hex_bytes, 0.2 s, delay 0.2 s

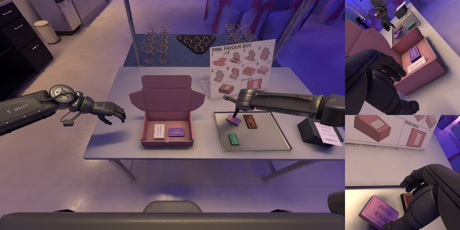R 338 552 436, 0 100 0, 66 0 75, 64, tips 13 1 104, 18 77 105, 4 77 106, -10 78 102, -23 79 90. L -241 480 326, 17 98 3, -97 18 -17, 44, tips 13 -11 104, 17 -68 105, 4 -68 105, -10 -68 102, -23 -70 92. Base. Head 0 53. Camera 1415, 0 80 60, 100 0 0

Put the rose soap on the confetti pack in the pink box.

7FD80B8B4800800800366800800800800800800800800800800800800800800800800800800800800800747800800800800800800800800800800800800800800800800800800800800
